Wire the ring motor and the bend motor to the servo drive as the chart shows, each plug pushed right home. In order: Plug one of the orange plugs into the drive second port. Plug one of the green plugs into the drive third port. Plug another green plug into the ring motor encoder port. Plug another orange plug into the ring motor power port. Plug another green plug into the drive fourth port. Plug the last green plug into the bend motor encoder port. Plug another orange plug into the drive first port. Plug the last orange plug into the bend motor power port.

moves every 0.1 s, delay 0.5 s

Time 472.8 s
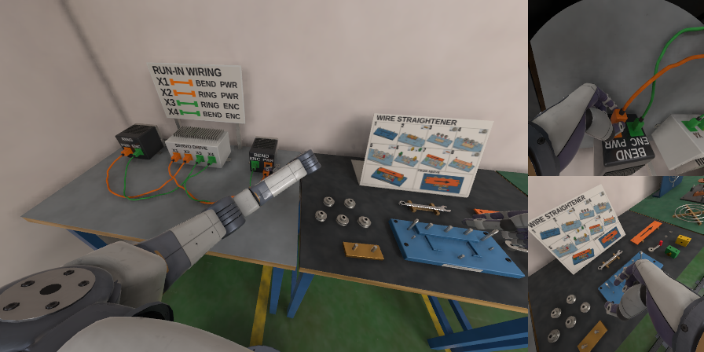C541 R616581307459571557590521538023t515520624i515573625m506543574r490540566l478539560e636564193 L504625398431519570488402514009t515470624i516438625m506455563r490457556l478458551e472603324 E523541

L501499502
L502499503501499499500
L502499503501499499500
L502499503501498499500
L501499504
L501500504
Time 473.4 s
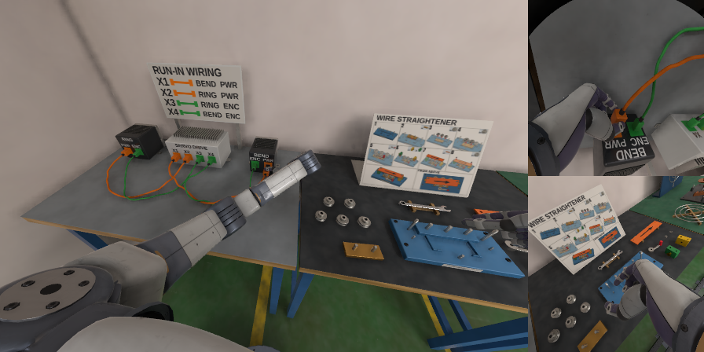C541 R616581307459571557590521538023t515520624i515573625m506543574r490540566l478539560e636564193 L504625398431518570488402514009t515470624i516438625m506455563r490457556l478458551e473603324 E523541

L501500504500499500500
L501500504
L501500505
L501500504
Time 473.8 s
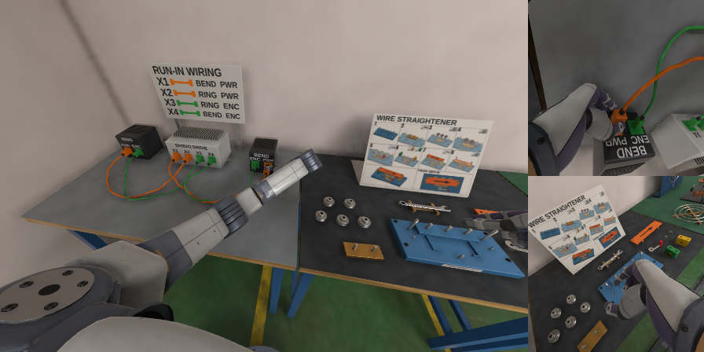C541 R616581307459571557590521538023t515520624i515573625m506543574r490540566l478539560e636564193 L504624399430518569487402512009t515470624i516438625m506455563r490457556l478458551e474602324 E523541

L501499504
L501500504
L501500505
L501500505
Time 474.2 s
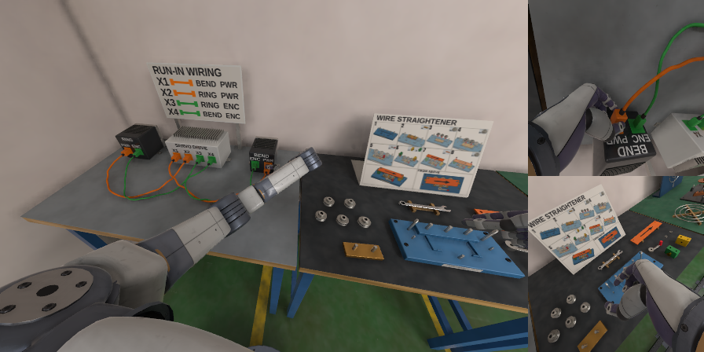C541 R616581307459571557590521538023t515520624i515573625m506543574r490540566l478539560e636564193 L505624401429518568487402512009t515470624i516438625m506455563r490457556l478458551e476600325 E523541

hold
L501500503
hold
hold
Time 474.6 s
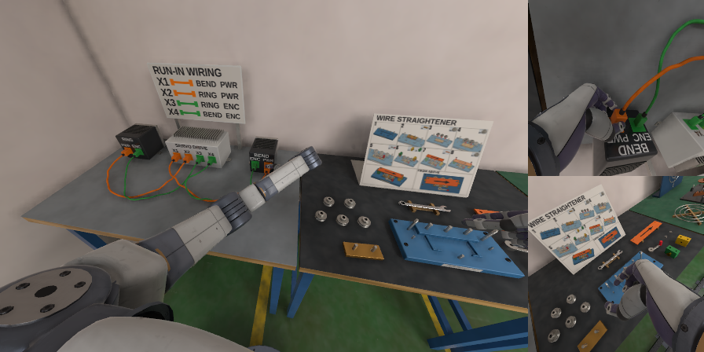C541 R616581307459571557590521538023t515520624i515573625m506543574r490540566l478539560e636564193 L505624403429518568487402512009t515470624i516438625m506455563r490457556l478458551e477599325 E523541

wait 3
L501500504
L501499505
L501499506
L501499507
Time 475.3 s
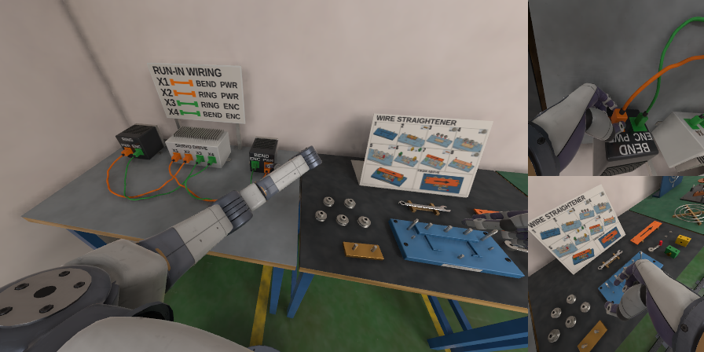C541 R616581307459571557590521538023t515520624i515573625m506543574r490540566l478539560e636564193 L505624403429518568487402512009t516470624i516438625m506455563r490457556l478458551e478598326 E523541

L501499507
L501499507
L501499508
L501499509
L501498509
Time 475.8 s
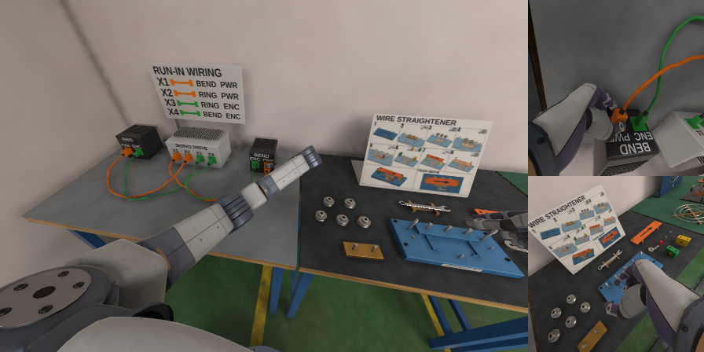C541 R616581308459571557590521538023t515520624i515573625m506543574r490540566l478539560e636564194 L505624404429518568487402512009t516470624i516438625m506455563r490457556l478458551e478598326 E523541

L501498508
L501497508t501465484
L501497508
L501497509t503465484i507536481
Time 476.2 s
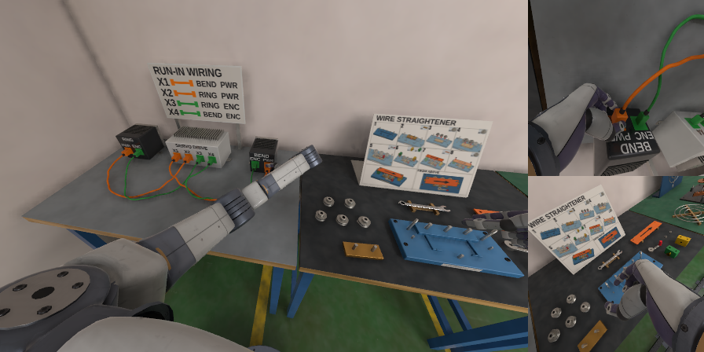C541 R616581308459571557590521538023t515520624i515573625m506543574r490540566l478539560e636564194 L506624405429518568487402513009t517470624i516438625m506455563r490457556l478458551e479597326 E523541

L501496510
hold
hold
hold
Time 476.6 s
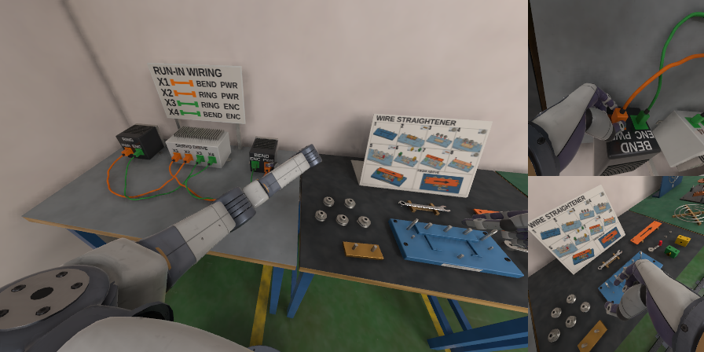C541 R616581308459571557590521538023t515520624i515573625m506543574r490540566l478539560e636564194 L506624406429518568487402513008t517469623i516438625m506455563r490457556l478458551e480596327 E523541

hold
hold
L501498507
L501499505
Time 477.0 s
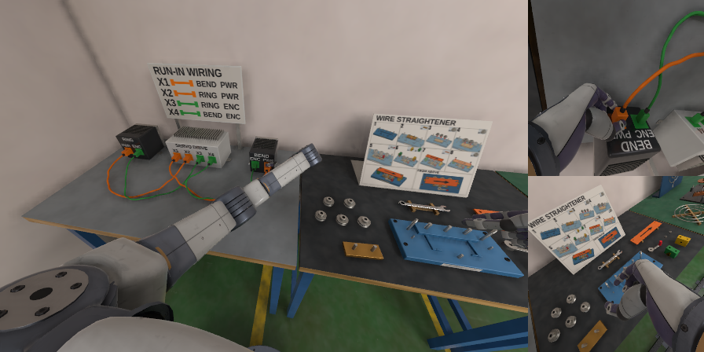C541 R616581308459571557590521538023t515520624i515573625m506543574r490540566l478539560e636564194 L506624406429518568487402513008t519468623i516436626m506455563r490457556l478458551e480595327 E523541

L500499503
L500499501
L500500500501500499500
L500500499
L500500498
L500500498
hold
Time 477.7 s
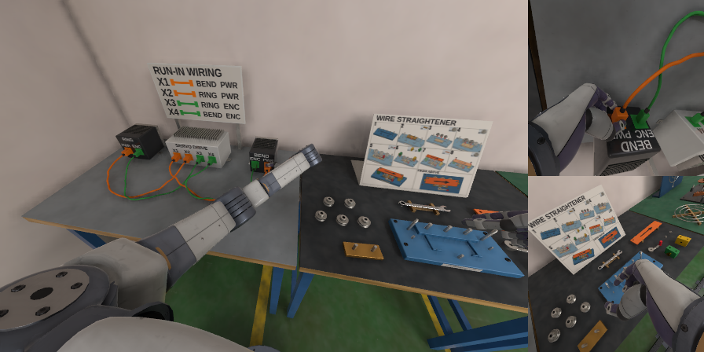C541 R616581308459571557590521538023t515520624i515573625m506543574r490540566l478539560e636564194 L506624406429518568487402513008t518468623i516436625m506455563r490457556l478458551e480596326 E523541

hold
hold
hold
hold
